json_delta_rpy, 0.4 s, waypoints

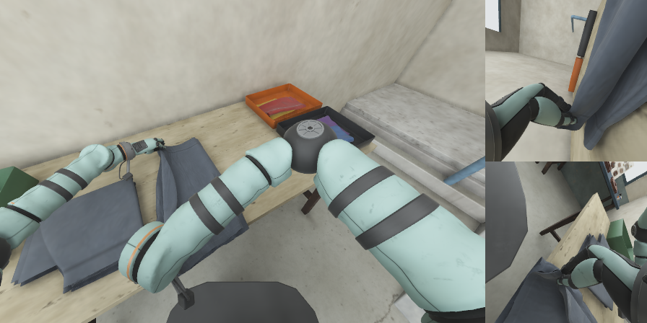R 229 187 862, 32 -12 -94, -32 92 -23, 0, tips 11 34 105, 17 44 105, 5 42 107. L 633 327 853, 65 -15 -74, -35 81 -47, 0, tips 13 -32 106, 19 -43 106, 3 -40 107. Base. Head 0 40. Camera 168 2 1320, 64 0 -77, 0 -100 0

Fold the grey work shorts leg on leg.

{"right": {"position": {"x": 20.3, "y": -29.6, "z": 50.9}, "rotation": {"roll": 1.4, "pitch": 1.4, "yaw": 0.4}, "grip": 0.01, "thumb": {"thumb_x": 4.1, "thumb_y": 25.2, "thumb_z": -11.5}, "index": {"index_x": -0.8, "index_y": -15.3, "index_z": -6.9}, "middle": {"middle_x": -0.7, "middle_y": -11.6, "middle_z": -6.7}}, "left": {"position": {"x": 9.5, "y": -16.7, "z": 27.8}, "rotation": {"roll": 2.2, "pitch": 0.9, "yaw": 1.4}, "thumb": {"thumb_x": 1.1, "thumb_y": -16.7, "thumb_z": -5.6}, "index": {"index_x": -1.7, "index_y": 9.4, "index_z": -3.4}, "middle": {"middle_x": 0.9, "middle_y": 6.5, "middle_z": -3.8}}}
